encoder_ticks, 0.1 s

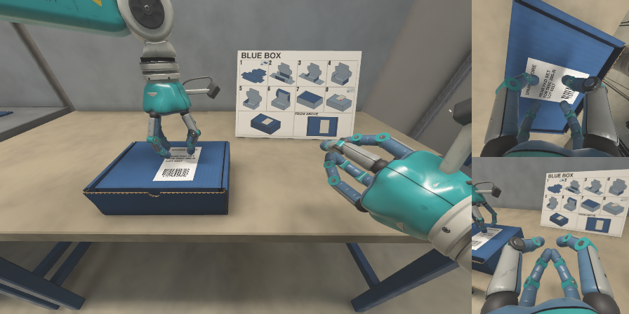R joints 49 49 -105 140 -47 -94 -123, 359 -151 949, 95 26 -17, 6 -70 -71, 14, tips 0 -22 123, 22 0 123, 0 6 122, -3 0 121. L joints 75 38 -76 90 -91 84 -50, 450 124 908, -12 -3 -99, -43 -90 8, 51, tips 0 32 123, 32 0 123, 0 -32 123, -32 0 123. Torso joints 479. Base. Head 0 36. Camera 164 0 1088, 81 0 -59, 0 -100 0
2600,2606,859,3646,1519,976,652,14,0,-22,123,22,0,123,0,6,122,-3,0,121,2898,2480,1187,3073,1007,3000,1480,51,0,32,123,32,0,123,0,-32,123,-32,0,123,479,0,0,2048,2048,2458

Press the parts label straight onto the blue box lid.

2600,2606,858,3646,1518,976,652,0,0,-22,124,22,0,123,1,-24,98,28,0,88,2894,2494,1182,3118,969,2979,1605,51,0,32,124,31,0,123,0,-31,123,-32,0,123,479,0,0,2048,2048,2458
